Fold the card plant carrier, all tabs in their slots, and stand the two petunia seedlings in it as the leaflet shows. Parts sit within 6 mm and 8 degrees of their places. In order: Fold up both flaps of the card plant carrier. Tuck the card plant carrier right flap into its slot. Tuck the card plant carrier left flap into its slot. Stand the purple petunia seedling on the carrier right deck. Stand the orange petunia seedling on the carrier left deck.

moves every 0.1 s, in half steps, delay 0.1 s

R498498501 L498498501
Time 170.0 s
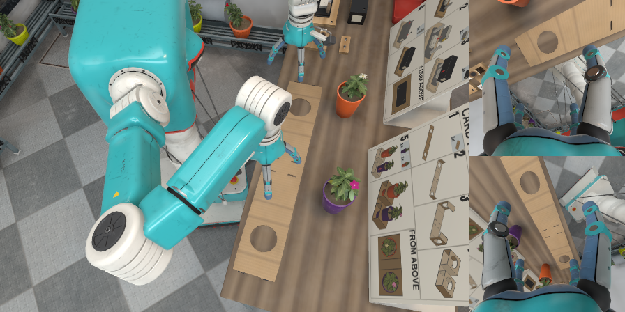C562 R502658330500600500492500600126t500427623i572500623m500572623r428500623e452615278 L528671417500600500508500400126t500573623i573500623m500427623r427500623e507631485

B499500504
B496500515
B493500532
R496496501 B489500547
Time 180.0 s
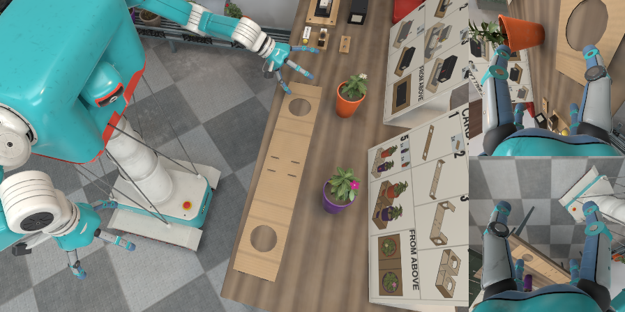C562 R417658292500600500526500597126t500427623i572500623m500572623r428500623e353615260 L535700430579557478442558443126t500573623i573500623m500427623r427500623e449695493

L498494501
L498492501
hold
L498496501
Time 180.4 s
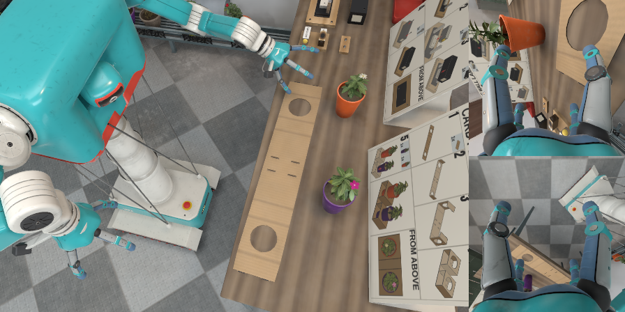C562 R417658292500600500526500597126t500427623i572500623m500572623r428500623e353615260 L535699430579557478442558443126t500573623i573500623m500427623r427500623e449695493

hold
hold
R499498503502500499500
R503500509506498498500
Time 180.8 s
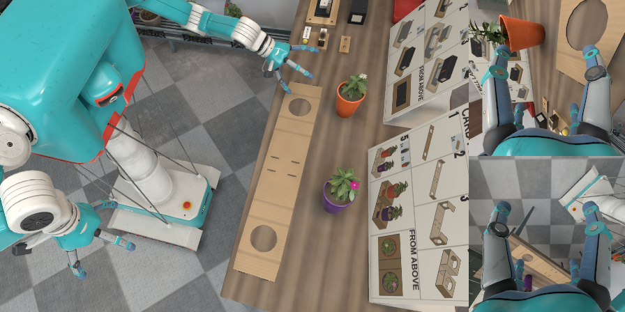C562 R417658292500600500526500597126t500427623i572500623m500572623r428500623e353615260 L535699430579557478442558443126t500573623i573500623m500427623r427500623e449695493

R509502518511498496500
R514506527519498495500e503508497
R520508535525496493500
R526508546530496489500e507516495
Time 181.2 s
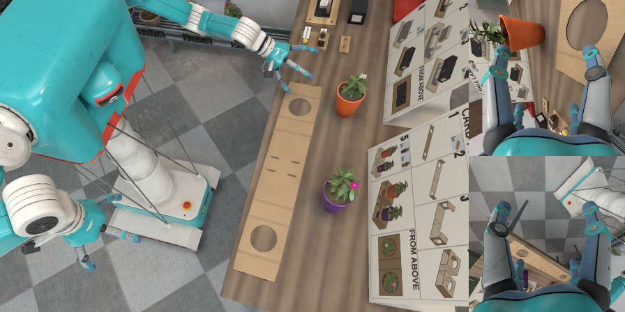C562 R420660297503599511524488596126t500427623i572500623m500572623r428500623e353617259 L535699430579557478442558443126t500573623i573500623m500427623r427500623e449695493

R531506555536496487500
R535500560541498485500e509520495
R539496564548500484500e507520495
R544488567552504480500 Le501496502
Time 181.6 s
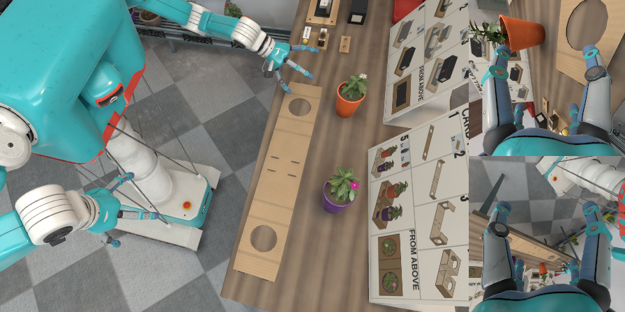C562 R427661309513591538519460589126t500427623i572500623m500572623r428500623e356621258 L535699430579557478442558443126t500573623i573500623m500427623r427500623e449695493

R550478567554508480500e510534492
R555470561558512478500e512536493
R561464554561516480500e513540495
R568458541561524480500e513542495 Le502502499
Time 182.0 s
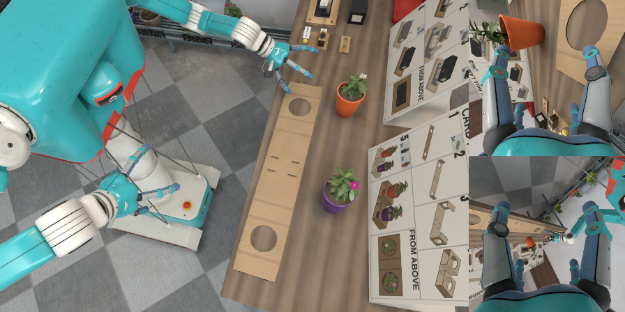C562 R439656324529565570515424564126t500427623i572500623m500572623r428500623e358628256 L535699430579557478442558442126t500573623i573500623m500427623r427500623e449694493

R574456526561530480500e512546498
R575456506559536482500e510544498 Le500494500
R579464488559542487500e511550500
R583470471556548490500
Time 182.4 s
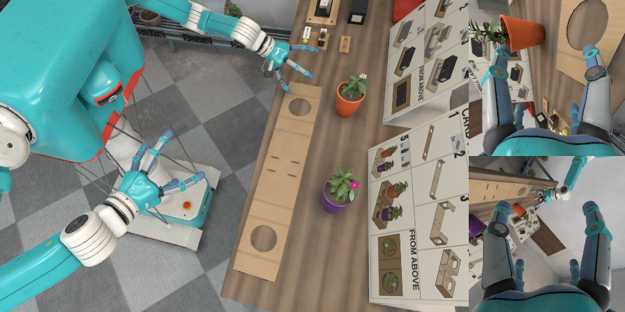C562 R456647328554524581513403520126t500427623i572500623m500572623r428500623e361638256 L535700430579557478442558443126t500573623i573500623m500427623r427500623e449694493

R585476453552552491500e514554503
R581490438549556494500
R580496423546558498500
R577504414543560501500e523570517
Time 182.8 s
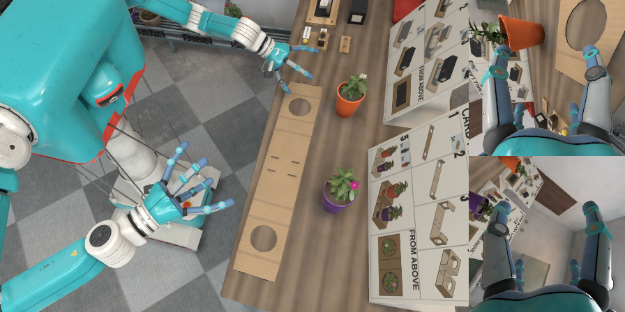C562 R476642316582493556507403478126t500427623i572500623m500572623r428500623e365650256 L535699430579557478442558443126t500573623i573500623m500427623r427500623e449695493

R567520411538560505500
R557540413535560513500e529574526
R545558421533554520500e528570528
R535574434529548527500e527566533
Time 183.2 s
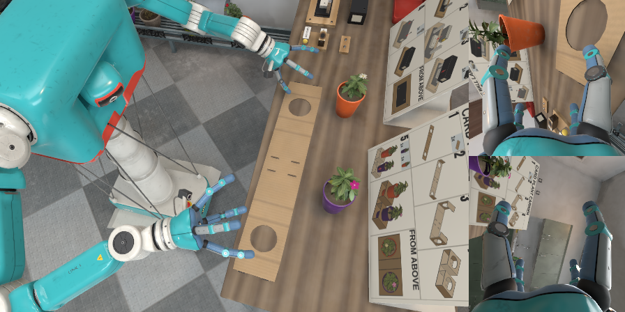C562 R490649295599489513497413450126t500427623i572500623m500572623r428500623e371665261 L535700430579557478442558443126t500573623i573500623m500427623r427500623e449694493

R523586447525542533500e526560535
R513596461523536538500e524556536
R504596477521528539500e523550534
R497592493519522540500e521544535
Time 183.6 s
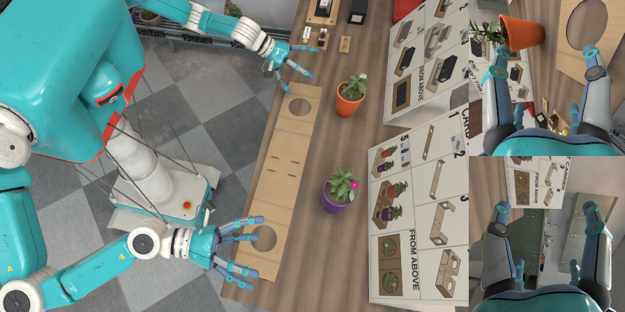C562 R495670284597515484501424435126t500427623i572500623m500572623r428500623e376678268 L535699430579557478442558443126t500573623i573500623m500427623r427500623e449694493

R493586503517516539500e519538534
R488576509515512535500e516532530
R486568514514508531500
R487554516512506526500e510520522
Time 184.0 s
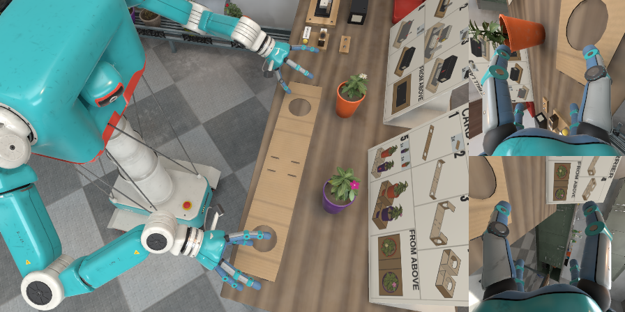C562 R493690285587543477513435425126t500427623i572500623m500572623r428500623e380687275 L535699430579557478442558443126t500573623i573500623m500427623r427500623e449694493

R488540515508502521500e510520522
R490528514506500515500
R493516509503500509500
R495504504
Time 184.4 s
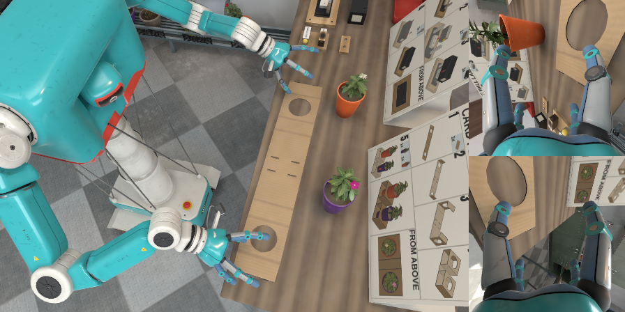C562 R491699288580556479520441421126t500427623i572500623m500572623r428500623e382691279 L535699430579557478442558443126t500573623i573500623m500427623r427500623e449694493

R498498501501500502500
hold
hold
hold
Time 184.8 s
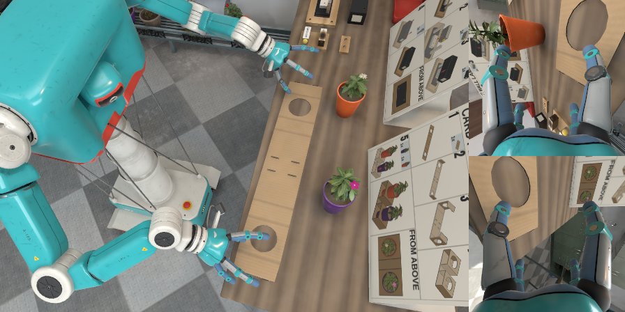C562 R490700288579558479521442421126t500427623i572500623m500572623r428500623e382691279 L535699430579557478442558443126t500573623i573500623m500427623r427500623e449694493

R498496501
hold
R496494501
R496492501
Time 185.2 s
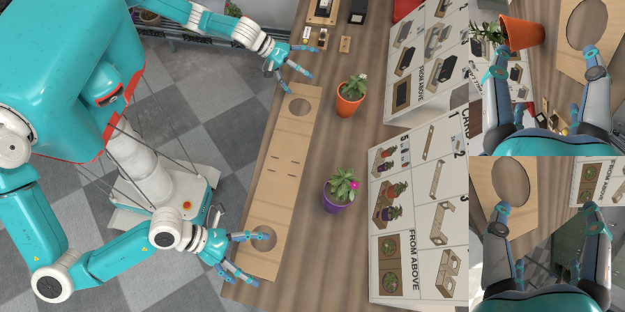C562 R490700288579558479521442421126t500427623i572500623m500572623r428500623e382691279 L535699430579557478442558443126t500573623i573500623m500427623r427500623e449694493

hold
hold
hold
R500502500t500508500i492500500m500492500r508500500 L500500500t500492500i491500500m500509500r509500500
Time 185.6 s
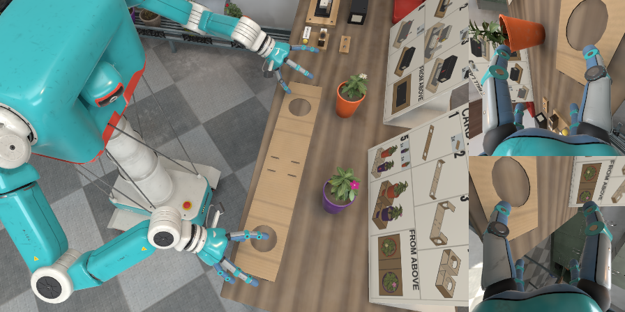C562 R490699288579558479521442421126t500427623i572500623m500572623r428500623e382691279 L535699430579557478442558443126t500573623i573500623m500427623r427500623e449694493

R503506501t500512500i488500500m500488500r512500500 L502506499t500488500i488500500m500512500r512500500
R503512501t500511500i489500500m500489500r511500500 L502512499t500489500i489500500m500511500r511500500
R503512501t500509499i490500499m500490499r510500499 L502514499t500491499i490500499m500510499r510500499
R503514501t500506500i489500500m500489500r510500500 L504514499t500494500i489500500m500511500r511500500
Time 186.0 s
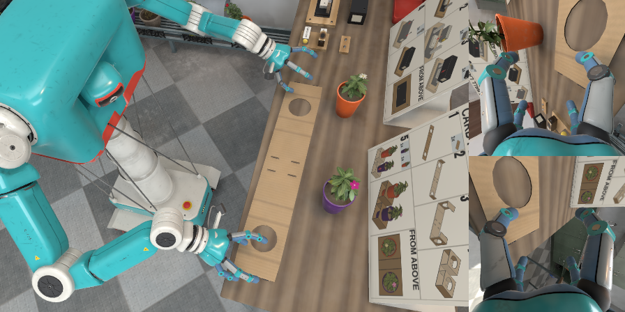C562 R491702288579558479521442421107t500440623i560500624m500560624r440500624e382691280 L536702430579557478442558443107t500561623i560500623m500440623r440500623e448695493

R504514500t500505500i489500500m500489500r511500500 L503514497t500495500i489500500m500511500r511500500
R504516499t500505500i488500500m500488500r512500500 L504514499t500495500i488500500m500512500r512500500
R504516499t500506500i489500500m500489500r511500500 L504514499t500494500i488500500m500512500r512500500
R504516499t500508500i489500500m500489500r511500500 L504516499t500492500i488500500m500512500r512500500
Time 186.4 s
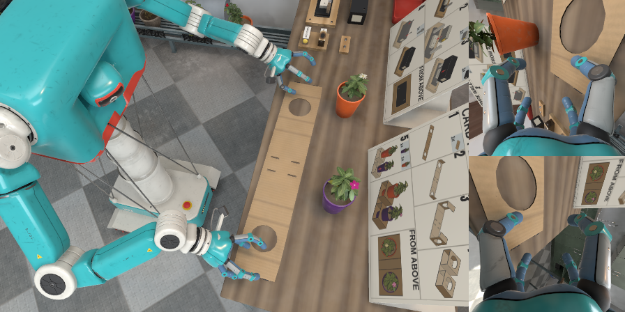C562 R492706288579558479521442421087t500447623i547500623m500547623r453500623e382693281 L537706430579557478442558443087t500553623i547500623m500453623r453500623e448696492

R504516500500502500500t500509500i488500500m500488500r512500500 L504516499t500491500i488500500m500512500r512500500
R504516500t500509500i488500500m500488500r512500500 L504514499t500491500i488500500m500512500r512500500
R504516500t500509500i487500500m500487500r512500500 L503516501t500491500i488500500m500512500r512500500
R502514499t500512500i492500500m500492500r511500500 L503514501t500488500i494500500m500506500r506500500
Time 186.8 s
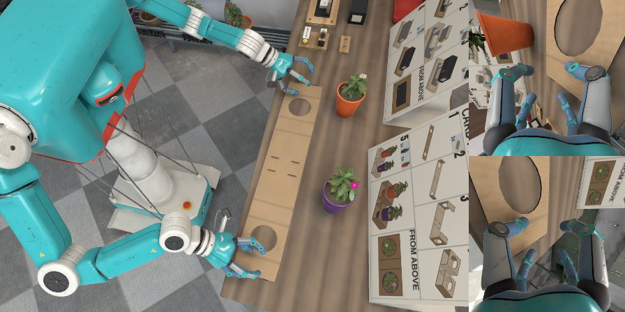C562 R493710288579557478520442421063t500457623i534500624m500534624r466500624e382694283 L538710429579557478442558443062t500543623i533500623m500467623r467500623e447697491

R503512501t500512500i494500500m500494500r506500500 L502512499t500488500i494500500m500506500r506500500
R503510501t500512500i496500500m500496500r504500500 L502510499t500488500i496500500m500504500r504500500
R502508499t500504498i491500497m500491497r509500497 L502508499t500496499i492500498m500508498r508500498
Rt500514494i476500489m500476489r523500489 L502504499t500486495i476500490m500524490r524500490
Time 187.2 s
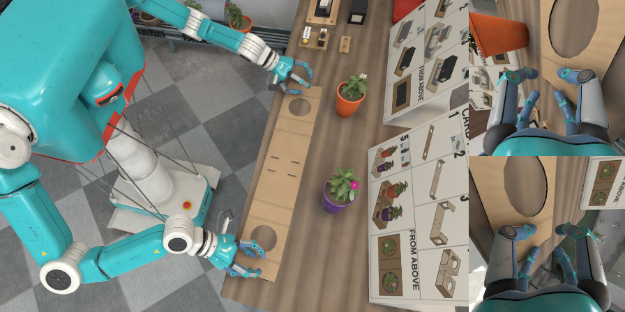C562 R494713288579557478520442421041t500472623i526500623m500526623r474500623e382695284 L539713429579557478442558443041t500529623i526500623m500474623r474500623e446698491

Rt500522488i466500479m500466479r534500479 Lt500496499i495500498m500505498r505500498
Rt500521490r527500482 Lt500487495i486500493m500514493r514500493
Rt500492505i518500508m500518508r482500508 Lt500504503i512500505m500488505r488500505
Rt500485509
